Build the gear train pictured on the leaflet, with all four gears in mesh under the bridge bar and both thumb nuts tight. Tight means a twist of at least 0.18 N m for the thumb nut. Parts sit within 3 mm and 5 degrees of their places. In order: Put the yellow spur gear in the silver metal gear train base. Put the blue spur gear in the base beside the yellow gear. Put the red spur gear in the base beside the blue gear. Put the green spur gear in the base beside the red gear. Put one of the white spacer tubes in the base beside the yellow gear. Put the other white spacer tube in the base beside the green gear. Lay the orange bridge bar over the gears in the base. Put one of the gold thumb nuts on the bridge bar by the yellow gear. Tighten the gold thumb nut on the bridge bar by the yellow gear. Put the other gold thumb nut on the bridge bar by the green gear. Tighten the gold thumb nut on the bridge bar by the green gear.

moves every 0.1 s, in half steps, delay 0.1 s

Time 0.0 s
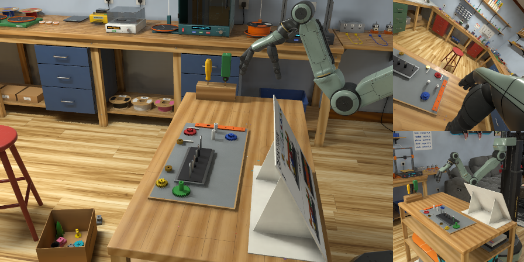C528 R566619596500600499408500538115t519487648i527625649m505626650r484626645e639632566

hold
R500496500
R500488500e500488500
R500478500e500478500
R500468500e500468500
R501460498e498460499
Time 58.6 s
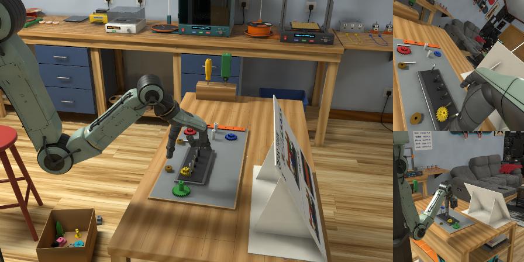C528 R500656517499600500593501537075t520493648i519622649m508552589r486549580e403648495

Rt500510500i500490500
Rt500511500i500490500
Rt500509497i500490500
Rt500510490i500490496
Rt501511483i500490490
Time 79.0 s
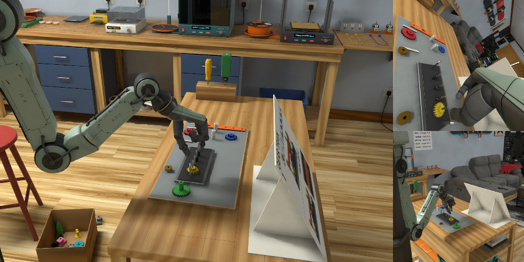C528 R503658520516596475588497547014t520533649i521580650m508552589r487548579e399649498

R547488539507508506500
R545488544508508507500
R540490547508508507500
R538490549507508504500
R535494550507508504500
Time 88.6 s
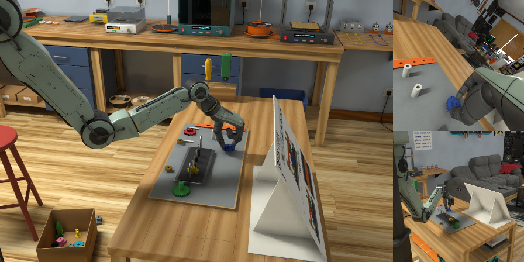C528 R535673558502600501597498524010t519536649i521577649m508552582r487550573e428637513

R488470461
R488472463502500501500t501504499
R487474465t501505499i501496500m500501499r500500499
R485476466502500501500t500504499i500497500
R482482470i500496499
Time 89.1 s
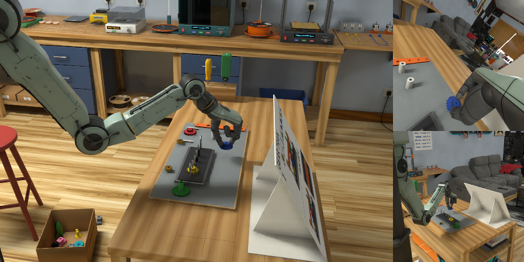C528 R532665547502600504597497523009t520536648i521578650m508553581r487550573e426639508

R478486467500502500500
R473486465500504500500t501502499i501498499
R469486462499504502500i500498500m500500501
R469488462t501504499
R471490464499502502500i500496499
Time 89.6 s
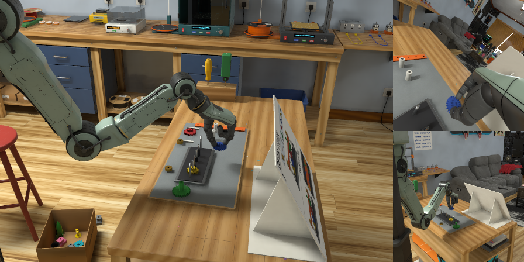C528 R525660538503600505598496521010t520536648i521577650m508553581r487549572e420642504

R468492468500504500500t500503500i501496499m500500499r500501499
R501500502500500500500t499497501i500501501m500499508r500499508
Rt499500501i500499501
Rt500502501i500498501r500499506
Rt500504500i500495500
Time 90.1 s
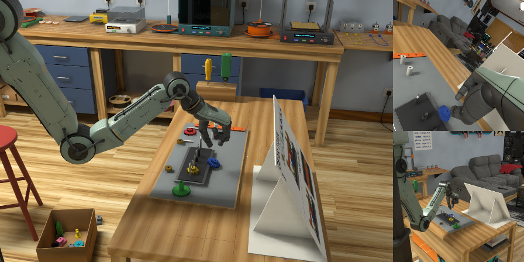C528 R522659534503600505598496521006t520538648i521575650m508552587r487548578e418644502

Rt500505500i500495500
Rt500504500i501495500
Rt500504500i501495500
Rt500504500i501495500
Rt500499500i500498500
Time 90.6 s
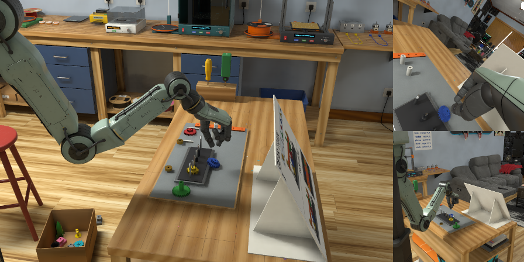C528 R522659534502600505598497521000t520544649i522568650m508552589r487548580e418644502

R498502499500494500500t500494500i499506500
R498502499500486500500t499491500i498511500
R500502500500478500500t499489500i498513500
R502502501498470499500t500489500i499512500
R500504500498466499500t501489500i499511500
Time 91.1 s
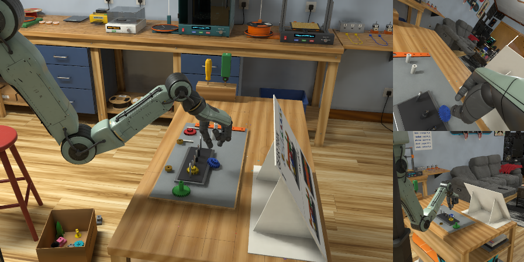C528 R521659534502600505595497530007t519537649i521575650m508552589r487548580e418643502

R498504501500466500500t500489500i499511500
R498502499500466500500t500489500i499511500
R500502500500466500500t500491500i500509500
R500504500500466500500
R500506500500466500500
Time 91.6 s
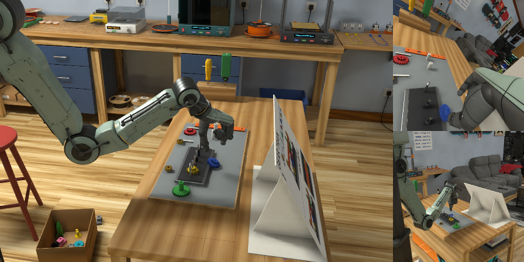C528 R521660534501600504580497560033t519520649i520593650m508552589r487548580e422642499

R500506500500466500500
R500506500500466500500
R500504500500466500500
R500502500500466500500
R500504500498466499500
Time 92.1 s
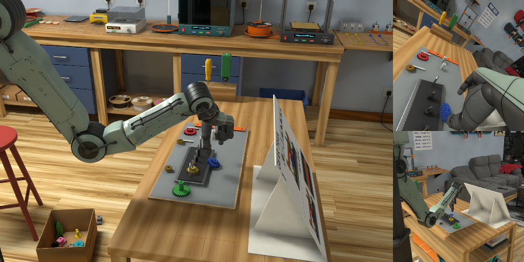C528 R521662534501600504559497581036t519518649i520595650m508552589r487548580e429639497

R498504499498466499500
R498504501500468500500
R500504500500472500500
R501504498500478500500
R500504500499484502500
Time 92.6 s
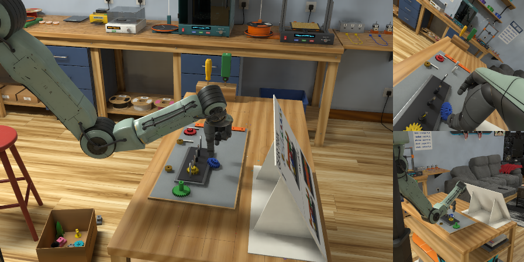C528 R520663534500600503527497596036t519518649i520595650m508552589r487548580e436635497

R500512500499492502500
R500520500
R498528499
R500528500
R500526500
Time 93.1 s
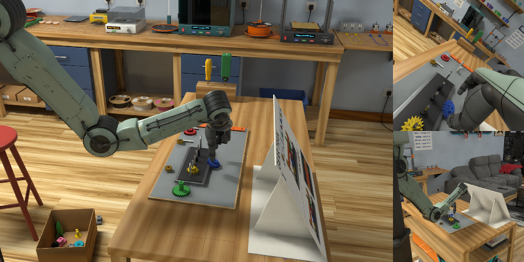C528 R520668534499600503520498598036t519518649i520595650m508552589r487548580e437634497

R500522500
R500518500
R498514499
R500508500
R500504500
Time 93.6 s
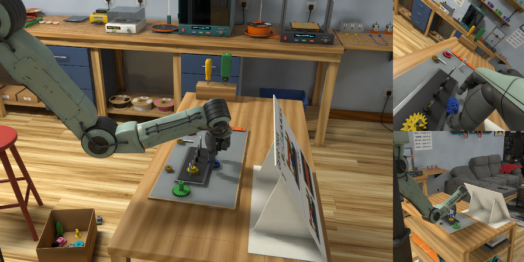C528 R520673533499600503520498598036t519518649i520595650m508552589r487548580e436635497

hold
hold
hold
R501502498
R499506496499500498500
R499508498
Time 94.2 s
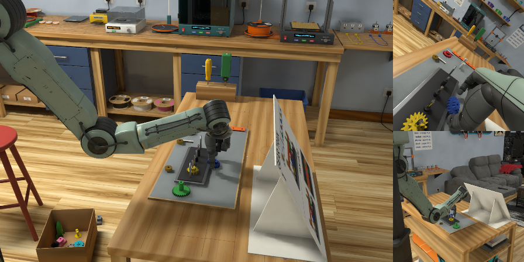C528 R520674533499600502520498598036t519518649i520595650m508552589r487548580e436635497

R500508500
R499506502
R499506502
R500508500
R501506498
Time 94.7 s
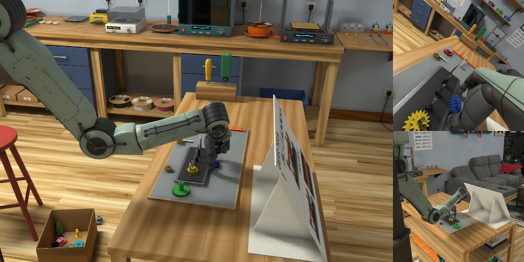C528 R520676533500600502520498598036t519518649i520595650m508552589r487548580e435635497

R500504500
hold
hold
Rt500502500i500499499
Rt500506500i500495499
Rt500506500
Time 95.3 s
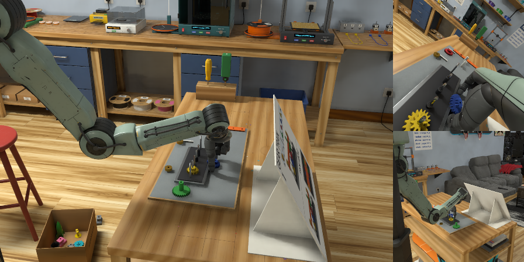C528 R520677533500600502520498598034t519519649i520594650m508552589r487548580e435636497

Ri499496500
Rt500504500i500496500
hold
Rt500504500i500496500
Rt500502499i500498500
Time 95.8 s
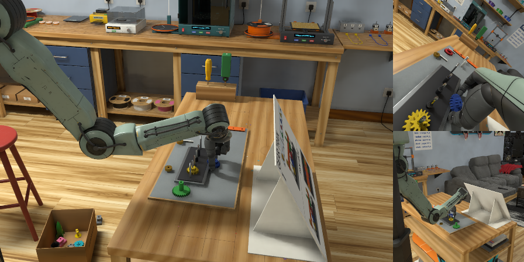C528 R520677533500600502520498598026t519525649i520588650m508552589r487548580e435636497

Rt501507499i501493499m500500497r500500497
Rt501510498i501489498m500500496r500500496
Rm500500496
Rt501511498i501489498m500500496r500500497
Rm500500496r500500497
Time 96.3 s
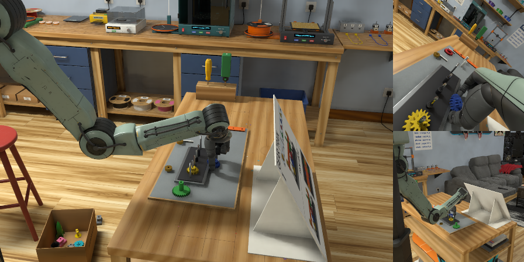C528 R520677533500600502520498598024t519526648i519587649m508552585r487548576e435636497

Rm500500496r500500497
Rm500500496r500501497
Rm500500496r500501497
R498498499
R498494499m500501498r500501497
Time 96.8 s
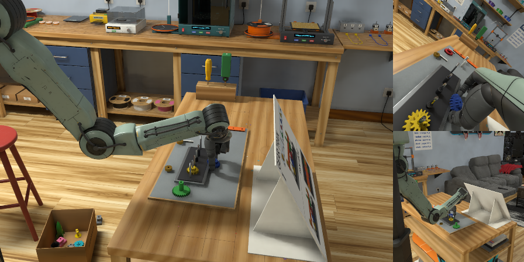C528 R520677533500600502520498598024t520526648i519587649m508552579r487549571e435636497

R500492500
R500488500m500501498r500501498
R502486501
R502486501
R501490502
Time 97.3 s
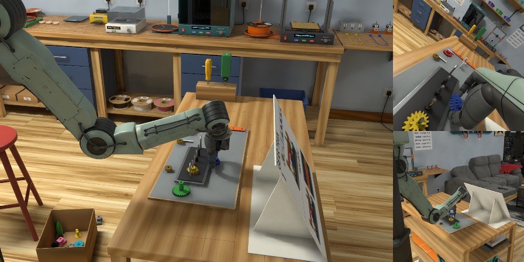C528 R520675533500600502520498598025t520526648i519587649m508554576r487551568e435635497

R499492502
hold
hold
R500494500498506499500
R500486500497512497500
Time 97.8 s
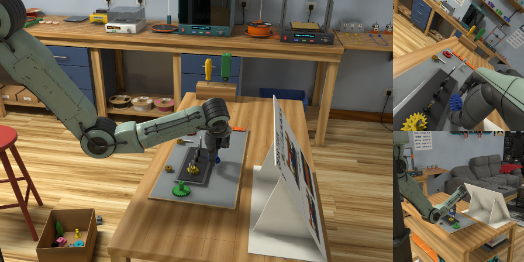C528 R520673533500600502521498598025t520526648i519587649m508554575r487551568e436635497

R498480499495520494500
R496478501493524494500
R496476501493526494500
R498474499494526492500
R497476497492526491500
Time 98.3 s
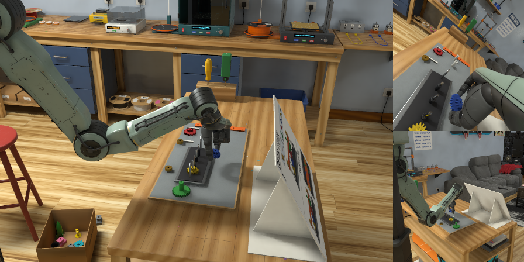C528 R520667533505600496541502591025t520526648i519587649m508554575r487551568e430638498

R497478497492526493500
R492482498493526494500
R488486499494528492500
R482492497492528493500
R479494494492526493500
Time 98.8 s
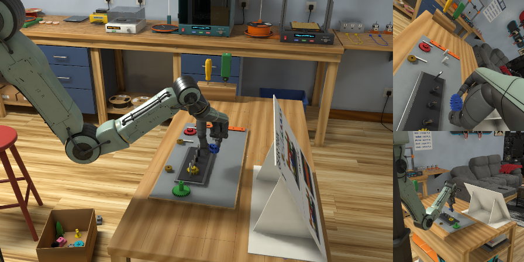C528 R518662532510599487564504577025t520526648i519587649m508554575r487551568e422642500

R479496494494526492500
R481498494493526494500
R481496494492526493500
R481496494492526493500
R480496496492526493500
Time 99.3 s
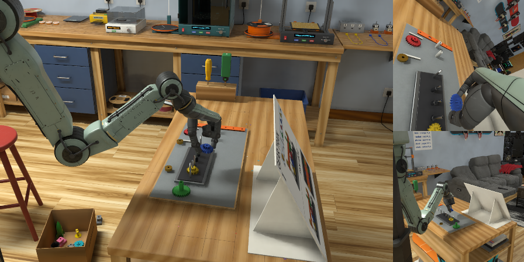C528 R513661530512597479580504560025t520526648i519587649m508554575r487551568e413645502

R480498496492526493500
R479500494492526493500
R479502492493526494500
R480504490493526494500
R480504490492526493500
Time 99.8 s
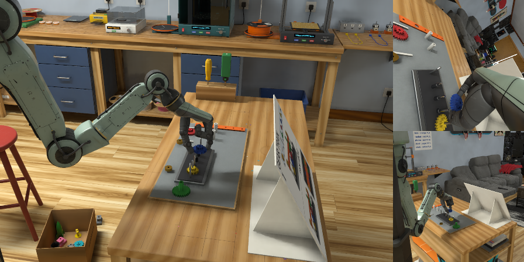C528 R507661528511594468594501535025t520526648i519587649m508554575r487551568e405647503

R483506493493522494500
R488508499495514494500
R494510500496506499500
R498510499
R500506500
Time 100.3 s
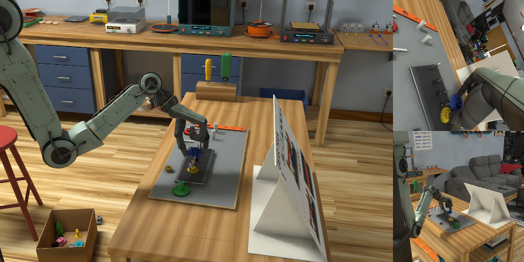C528 R504662527510592463598498521025t520526648i519587649m508554575r487551568e401648503

hold
hold
R497502503502502499500
R496502505
R499502504
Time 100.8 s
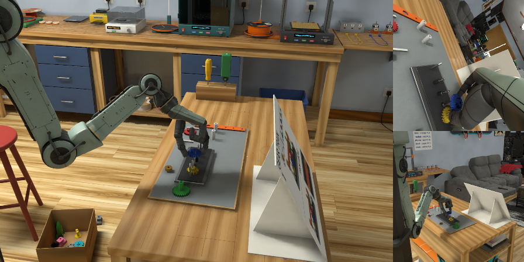C528 R504664527510593463598498521025t520526648i519587649m508554575r487551568e401648503

R499502502
hold
R500502500
hold
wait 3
R502500499
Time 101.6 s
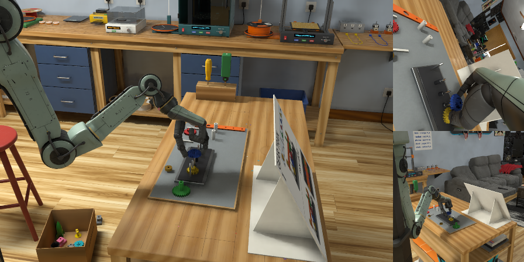C528 R503664528510593463598498521025t520526648i519587649m508554575r487551568e400648503

hold
R502502499
hold
R500502500
R499504502
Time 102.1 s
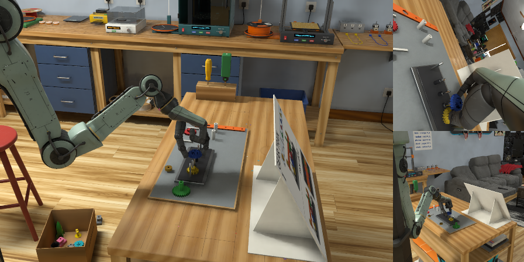C528 R504664527510593463598498521025t520526648i519587649m508554575r487551568e400648503

R500504500
R498504499
R498506499
R500506500
R501508498
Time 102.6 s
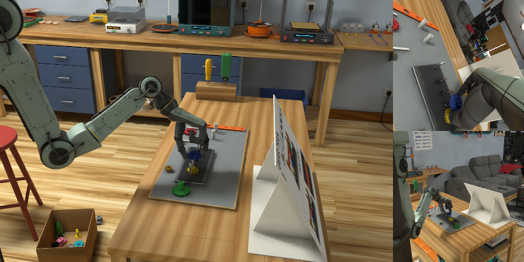C528 R504666527510593463598498521025t520526648i519587649m508554575r487551568e400649503

R501510498
R500510500t500511498r500501499
R500510500
R498512499
R498512499
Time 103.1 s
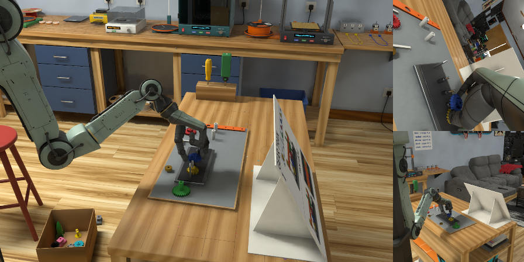C528 R504668527510593463598498521025t519526648i519587649m508554575r487552567e399649502

R498510499
R500508500
R501506498
R501504498
R500504500
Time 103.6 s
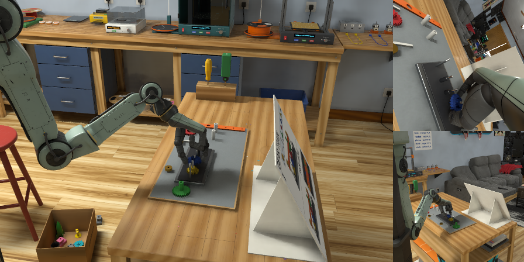C528 R504671527510593463598498521024t519526648i519587649m508554575r487552567e398649502

R500504500
hold
R498502499
R498504499
R500504500
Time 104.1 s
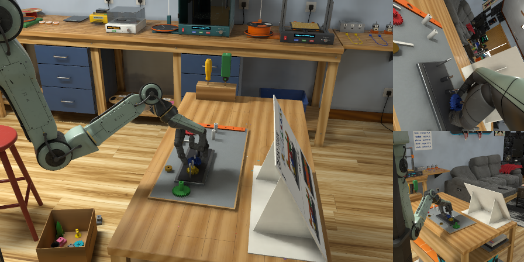C528 R504672527510593463598498521024t519527648i519587649m508554575r487552567e397649502

R500504500
R500504500
R500504500
R500504500
hold
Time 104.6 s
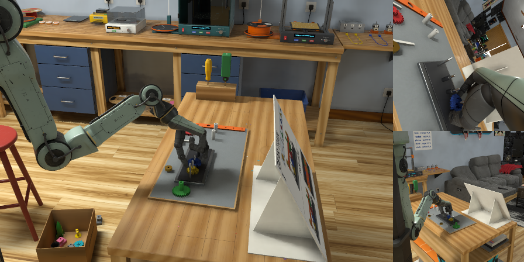C528 R504673527510593463598498521024t519526648i519587649m508554575r487552567e397649502

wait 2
Rt500505499i501494499
Rt500499500i500499500
Ri500501500
hold
Rt500499500i500501500
Ri500501500
Rt500496500i500504500
Rt500497500i500503500
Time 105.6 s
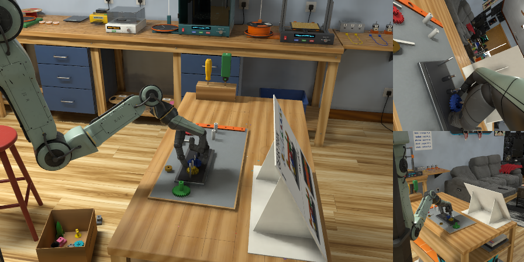C528 R504673527510593463598498521028t519524648i519590650m508554575r487552567e397649502

Rt500497500m500499504r500499504
Rt500498500m500499507r500498506
Rm500501508r500499506
Rm500500507r500499507
R500494500m499500506r500499506
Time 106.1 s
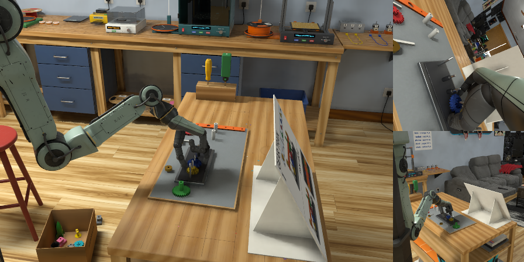C528 R504673527510593463598498521033t519520648i519592650m508553583r487550573e397649502

R500486500m499499505r500499505
R500474500
R502460501
R502450501
R500446500
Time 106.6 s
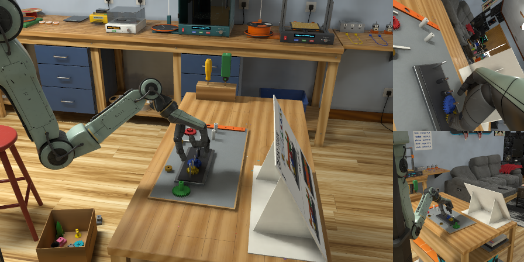C528 R504666527510593464598497521033t519520648i519592650m507552589r487549579e399649503

R500446500
R500452500
R500466500
R500484500
hold
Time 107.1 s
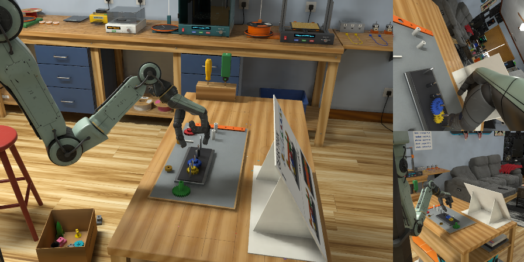C528 R504654527510593464598498521033t519520648i519592650m507552589r487549579e405647505

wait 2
Rt501496501i500505501
Rt500486502i500513502
Rt501479501i500524500
Rt501477499i501523499
Rt500481497i500517497
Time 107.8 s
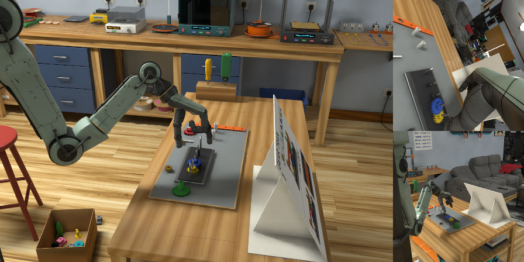C528 R504654527510593463598498521060t520503650i519613651m507552589r487549579e405647505

Ri500508498
Ri500504499
hold
hold
R500500513504496501500t500507502i500498501
R498500529505490504500t500510501i500495501
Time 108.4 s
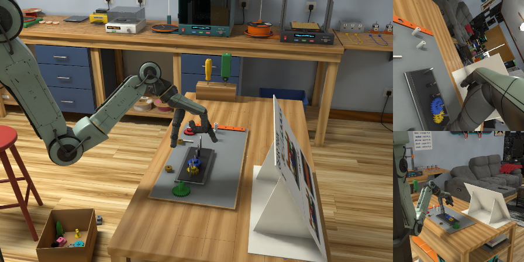C528 R504654527510593463598498521082t519488647i520625648m507552589r487549579e405647505

R498498543507486504500t501512501i500492502
R499498554509482505500t500511500i500491501
R498496556509480505500t500510500i500490500
R497496553508480507500t500510499i500490499
R497496553510480507500t500510495i499490500
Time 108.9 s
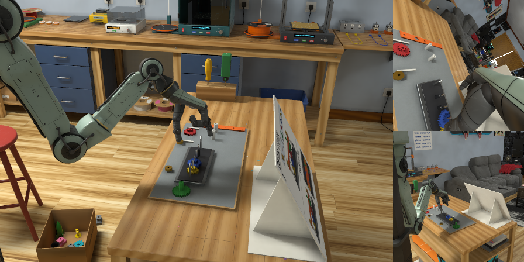C528 R503653540511595471594500534059t519504649i520613650m507552589r487549579e408646508

R496498555511480505500t501511487i500490496
R495500555511480505500t502511483i500490491
R495502555511480505500i502491486
R496502555511480505500t501506492i502492485
R496502555511480505500t501507497i502491490
